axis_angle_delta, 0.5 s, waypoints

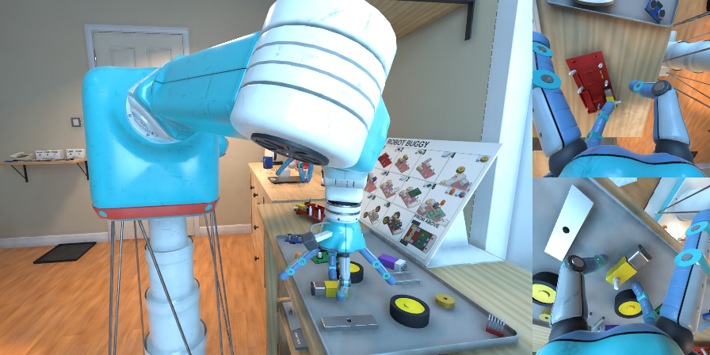R 309 -354 832, -4 1 -100, 31 95 0, 49, tips 0 -31 123, 97 0 108, 0 32 123, -97 0 108. L 418 35 956, -11 -18 -98, -70 -69 21, 33, tips 0 23 123, 97 0 108, 0 -23 123, -98 0 107. Base. Camera 63 -761 1111, 27 95 -17, 96 -27 -1

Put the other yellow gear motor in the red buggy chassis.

right position: 0.0 0.0 0.0; rotation: 0.33 -0.10 -0.94 0.5; gripper: 3.3; thumb: 0.0 0.9 0.0; index: 0.1 0.0 -0.1; middle: 0.0 -0.9 0.0; ring: 0.0 0.0 0.1
left rotation: -0.10 -0.29 -0.95 0.8; gripper: 3.3; thumb: 0.0 0.0 0.0; index: 0.1 0.0 -0.1; middle: 0.0 0.0 0.0; ring: 0.0 0.0 0.0
base: 0.0 0.0 0.1
